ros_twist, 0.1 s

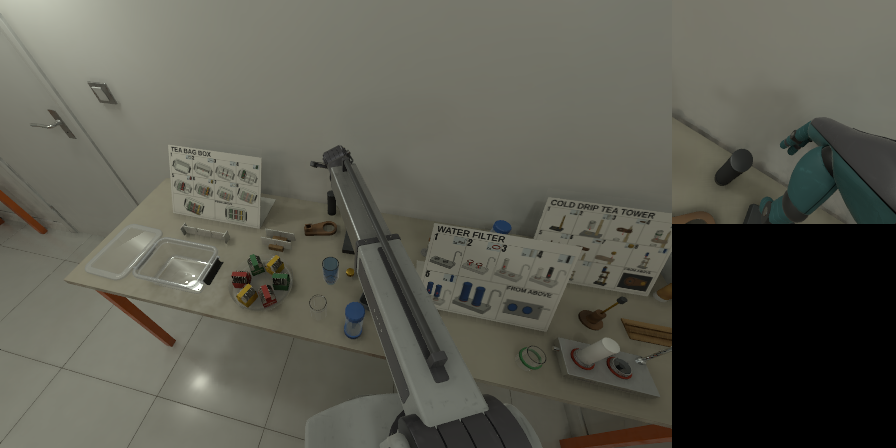R 903 116 186, 0 -1 -100, 94 -34 0, 69, tips 15 6 122, 24 90 123, 7 90 123, -8 31 78, -18 32 70. Base. Head -2 48. Camera 34 169 914, 67 -2 -74, -4 -100 0

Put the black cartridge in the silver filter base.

twist: {linear: {x: 0.061, y: 0.080, z: -0.032}, angular: {x: 0.00, y: 0.00, z: 0.00}}
gripper: {position: 0.069}
thumb: {thumb_x: 0.000, thumb_y: 0.000, thumb_z: 0.000}
index: {index_x: 0.000, index_y: 0.000, index_z: 0.000}
middle: {middle_x: 0.000, middle_y: 0.000, middle_z: 0.000}
ring: {ring_x: 0.000, ring_y: 0.000, ring_z: 0.000}
little: {little_x: 0.000, little_y: 0.000, little_z: 0.000}
cmd_vel: {linear: {x: 0.000, y: 0.000}, angular: {z: 0.00}}
head: {pan: 0.00, tilt: 0.00}
